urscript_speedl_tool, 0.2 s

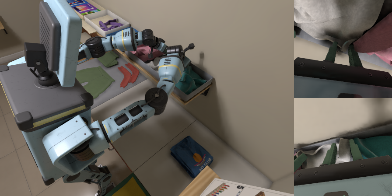R 260 637 862, 48 69 55, 65 14 -74, 34. L 155 645 978, 64 68 35, -60 16 78, 30. Base. Camera 1831, 3 75 66, 100 -3 0

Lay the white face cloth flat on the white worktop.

speedl(in_tool([-0.001, 0.001, 0.009, 0.00, 0.00, 0.00]), a=5) # right
rq_move(175) # right
speedl(in_tool([0.002, 0.002, 0.009, 0.00, 0.00, 0.00]), a=5) # left
rq_move(185) # left
set_base([0.000, 0.000, 0.00])
